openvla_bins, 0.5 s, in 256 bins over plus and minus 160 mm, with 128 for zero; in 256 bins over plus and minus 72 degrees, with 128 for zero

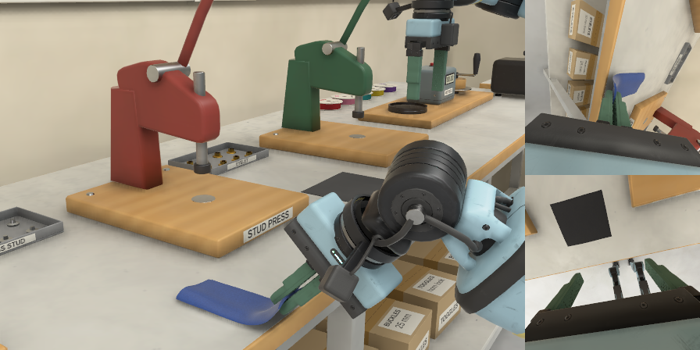R 293 -155 1071, 0 96 29, 58 -24 78, 110. L 27 134 651, -55 58 60, -60 -77 20, 3. Camera 343, 0 -96 -28

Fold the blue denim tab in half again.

128 128 128 128 128 128 255 103 99 138 101 139 92 0
